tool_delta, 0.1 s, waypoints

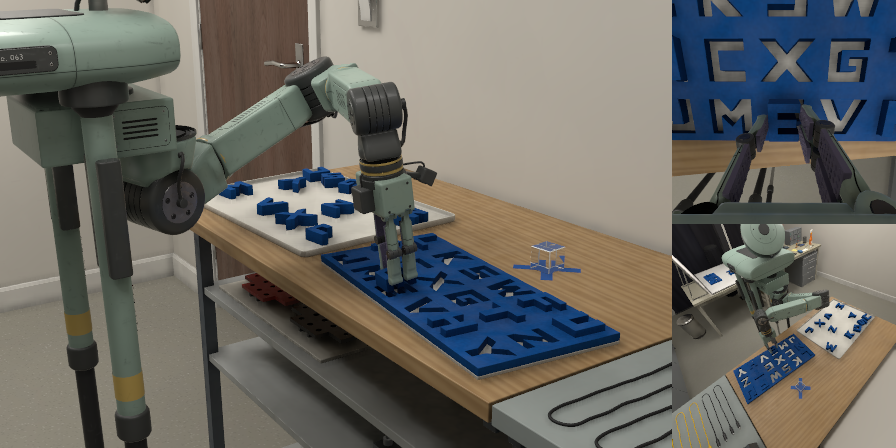R 79 461 1249, 12 99 6, 42 0 -91, 38. Base. Camera 517, -1 30 95, 100 2 0

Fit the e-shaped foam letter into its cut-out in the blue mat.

R499500504500500500499 B500500500
